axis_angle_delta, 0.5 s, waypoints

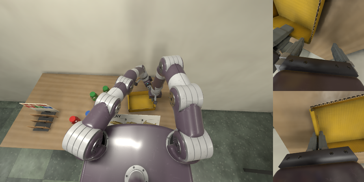R 436 -130 53, 1 -2 -100, -11 99 -2, 9. L 545 -105 65, -12 -42 -90, 94 24 -23, 94. Base. Camera 6 1 916, 51 1 -86, 3 -100 0

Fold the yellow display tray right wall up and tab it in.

right position: 0.0 -0.2 1.0; rotation: 0.07 1.00 0.00 0.6; gripper: 2.4
left position: 0.0 0.0 1.2; rotation: 0.54 -0.81 -0.20 5.4
base: 0.0 0.0 0.0
